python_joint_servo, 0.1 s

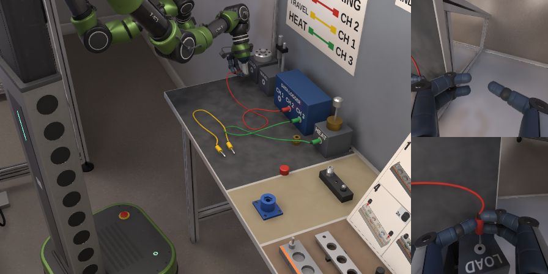R joints -18 32 60 -23 -103 -65, 629 -56 41, 5 24 -97, 16 96 25, 5, tips 0 -12 128, 12 10 130, -12 11 131. L joints -11 10 96 -26 -93 -88, 581 143 72, 22 -29 -93, 18 95 -25, 26, tips 0 22 130, 12 -21 130, -12 -21 131. Torso joints 708. Base. Camera -423 -1338 989, 46 65 -60, 81 -59 -2
right.servo_j([-0.314, 0.562, 1.042, -0.409, -1.797, -1.141])
right.gripper.move(0.005)
right.move_thumb(0.000, -0.012, 0.128)
right.move_index(0.012, 0.010, 0.130)
right.move_middle(-0.012, 0.011, 0.131)
left.servo_j([-0.183, 0.183, 1.676, -0.453, -1.618, -1.528])
left.gripper.move(0.026)
left.move_thumb(0.000, 0.022, 0.130)
left.move_index(0.012, -0.021, 0.130)
left.move_middle(-0.012, -0.021, 0.131)
torso.move(0.708)
base.move(0.000, 0.000, 0.000)

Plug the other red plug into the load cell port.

right.servo_j([-0.316, 0.568, 1.029, -0.416, -1.784, -1.113])
right.gripper.move(0.000)
right.move_thumb(0.000, -0.001, 0.121)
right.move_index(0.012, 0.001, 0.125)
right.move_middle(-0.012, 0.001, 0.125)
